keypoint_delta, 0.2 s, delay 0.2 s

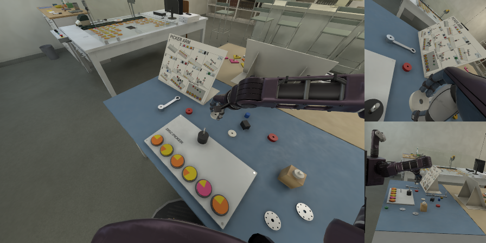R 138 367 341, 0 100 1, -23 -1 97, 31, tips 12 15 104, 20 59 105, 5 60 105, -8 35 48, -18 35 43. Base. Camera 512, 0 78 63, 100 0 0

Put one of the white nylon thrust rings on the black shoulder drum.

R458510459492499512508499485t502518496i498490498m500493498r499501499l500500500 B500500500
